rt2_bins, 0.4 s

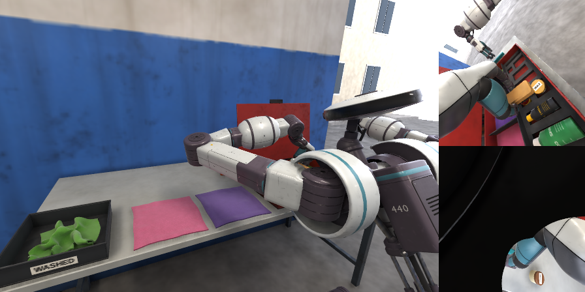R 602 -664 919, 0 -21 -98, 6 98 -21, 61, tips 21 17 153, 30 99 155, 6 99 155. L 501 -138 972, 24 0 -97, 1 100 1, 33, tips 21 -30 153, 30 -83 155, 6 -83 154. Base. Camera -252 676 1361, 87 -40 -28, -41 -91 2

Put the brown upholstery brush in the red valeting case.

0 128 128 128 128 128 128 124 128 128 128 128 128 128 128 128 128 117 66 110 128 128 130 216 128 128 128 128 128 128 128 128 128 128 128 128
